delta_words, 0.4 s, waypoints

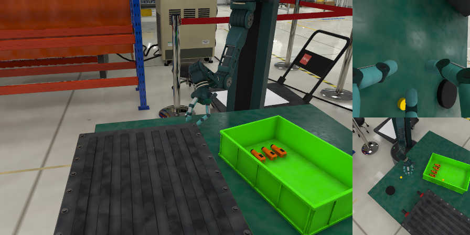R 65 589 1119, -40 71 -58, -92 -35 19, 46, tips 0 -31 152, 26 15 153, -28 16 153. Camera 1184, -1 46 89, 100 1 0

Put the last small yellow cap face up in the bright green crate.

R left 67 down 49 away 61 tipaway 1 cw 3 open 1t500500500i500500500m500500500
